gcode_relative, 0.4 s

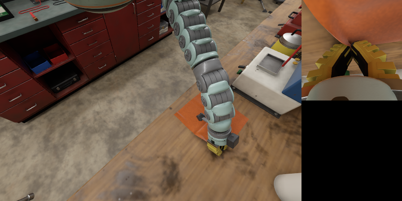R 458 -526 22, 30 -38 -88, 78 62 0, 0. Camera 202 -629 522, -1 52 -85, 100 2 0

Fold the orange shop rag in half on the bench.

G91 G1 X3.4 Y9.2 Z8.8 A0.9 B0.6 C7.4 S0.0
